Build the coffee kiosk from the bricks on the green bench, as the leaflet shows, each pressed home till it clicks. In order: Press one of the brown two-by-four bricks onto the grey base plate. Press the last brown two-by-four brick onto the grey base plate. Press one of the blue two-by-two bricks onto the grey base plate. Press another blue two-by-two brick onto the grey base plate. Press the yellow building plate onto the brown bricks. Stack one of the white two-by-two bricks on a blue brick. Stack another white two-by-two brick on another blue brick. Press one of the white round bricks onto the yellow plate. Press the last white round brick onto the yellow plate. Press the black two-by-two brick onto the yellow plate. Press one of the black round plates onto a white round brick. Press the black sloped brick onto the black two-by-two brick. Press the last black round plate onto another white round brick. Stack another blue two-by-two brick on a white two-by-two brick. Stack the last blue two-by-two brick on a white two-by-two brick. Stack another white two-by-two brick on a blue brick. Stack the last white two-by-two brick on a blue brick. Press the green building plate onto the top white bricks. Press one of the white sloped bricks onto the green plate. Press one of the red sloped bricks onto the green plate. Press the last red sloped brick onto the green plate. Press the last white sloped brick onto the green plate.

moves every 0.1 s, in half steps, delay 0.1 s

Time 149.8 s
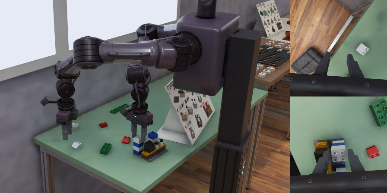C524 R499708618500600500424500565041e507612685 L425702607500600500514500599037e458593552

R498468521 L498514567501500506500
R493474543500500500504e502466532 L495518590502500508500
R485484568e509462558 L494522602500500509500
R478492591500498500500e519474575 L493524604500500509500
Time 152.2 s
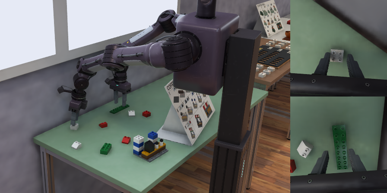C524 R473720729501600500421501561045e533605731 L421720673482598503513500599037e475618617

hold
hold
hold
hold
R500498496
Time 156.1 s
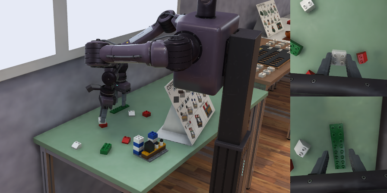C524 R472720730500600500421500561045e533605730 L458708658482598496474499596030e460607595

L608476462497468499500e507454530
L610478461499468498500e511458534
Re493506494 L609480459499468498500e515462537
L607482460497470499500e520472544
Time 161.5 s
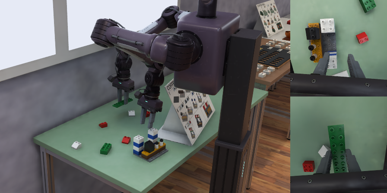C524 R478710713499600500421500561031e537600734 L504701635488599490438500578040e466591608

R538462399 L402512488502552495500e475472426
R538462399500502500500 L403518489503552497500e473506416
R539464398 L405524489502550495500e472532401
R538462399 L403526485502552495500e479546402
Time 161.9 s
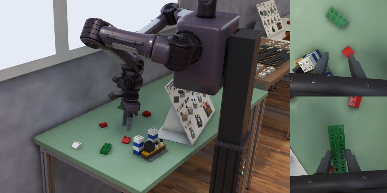C524 R485702691499600500422500563031e535596733 L482705633489599497472500596044e459587591

R538462399499502498500 L403528485502552495500e488548415
R535462398 L403530485500552496500e496542434
R539464398 L404530487500552496500
R538462401 L404528487500552496500
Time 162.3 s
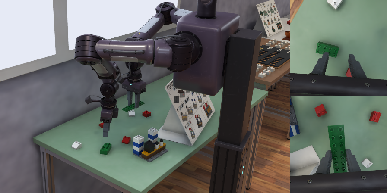C524 R493694669500600500423500563031e529595727 L460711630494600500510500599044e456597573

R538462401500502500500e449472437 L405526489499552494500e499526489
R538466401e449464427 L406524488498552495500e501538497
R538472401e454462418 L412522485498550496500e501526517
R540494400499502498500e456484413 L431516490499538498500
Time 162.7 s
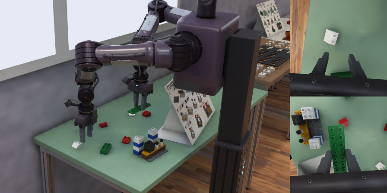C524 R500686646500600500423500564031e518590714 L439717628499600501547500588044e456602570

R537522408 L458508495499524498500
R531554429 L481502498498512501500
R520576453
R510572478 L501498502
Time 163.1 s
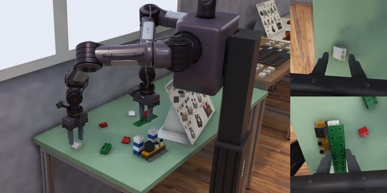C524 R506694628501600500424500565031e509592696 L430720627500600500561500580044e456603574

R504552494e499544487 L501498502500500500500
R503526501 L503498501
hold
hold
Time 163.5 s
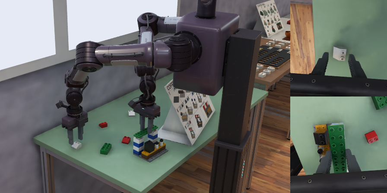C524 R507704626500600500424500565031e507601692 L430720627500600500561500579044e456603574

hold
hold
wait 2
R502500504 L503498503
R502500505
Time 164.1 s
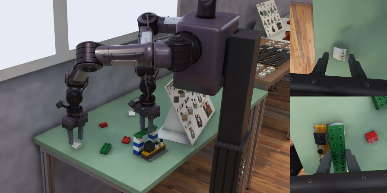C524 R507703626500600500424500565031e507601692 L430720627500600500561500579044e456603574

L505498502
hold
hold
hold
R503502501 L502514499
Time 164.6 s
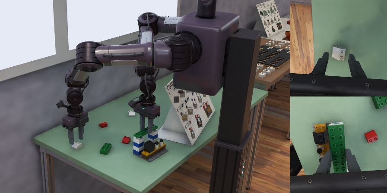C524 R507704627500600500424500565031e508601692 L431720627500600500561500579044e456603574

R503504501501502502500 L502528499
R503506501 L503530501
R503506501500500500500 L501524502501500502460
L503514501500500500460
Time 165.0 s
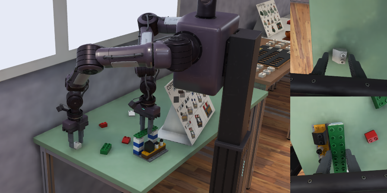C524 R507704627500600500424500565031e507602692 L430724627500600500561500580044e456606576

R503504501 L503504501500500500460
R503512501
R503522503
R503522503 L502498499500500500469
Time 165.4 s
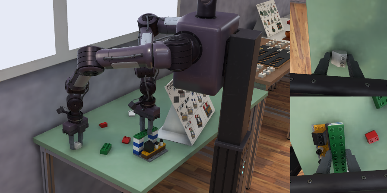C524 R507705627500600500424500565031e507602692 L431727627500600500561500579031e457608577

hold
hold
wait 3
R503506501
R503500501500500500510
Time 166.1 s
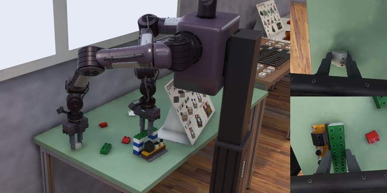C524 R507706627500600500424500565031e507603692 L431727627500600500561500579031e457608577

hold
hold
hold
R503496501
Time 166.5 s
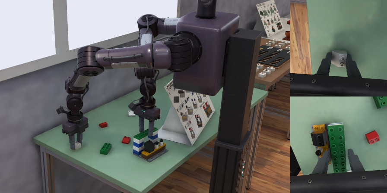C524 R507706627500600500424500565041e507603692 L430727627500600500561500579031e456608576

R503484501
R503476501
R503482501
hold
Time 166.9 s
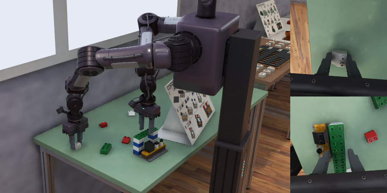C524 R507703627500600500424500565041e508602692 L430726627500600500561500579031e456608576

hold
R503500501500500500470
hold
hold
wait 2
